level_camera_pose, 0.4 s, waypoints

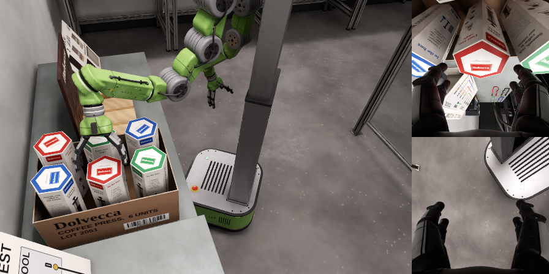R 145 1191 1493, 40 92 -1, -73 31 -61, 126, tips 18 -74 147, 18 74 147, -18 74 147, -18 -74 147. L -289 774 633, 10 87 -49, 98 0 19, 121, tips 18 69 147, 18 -68 147, -18 -68 147, -18 68 147. Base. Camera 1821, 3 72 70, 100 -5 0
R536798623540592499427531439126t500500500i500500500m500500500r500500500 L428694408510587451598500519121t500500500i500500500m500500500r500500500 B500500500

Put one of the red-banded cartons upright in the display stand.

R536798623540592498427530439126 L428707408509587451598500519098t500487500i500512500m500512500r500488500
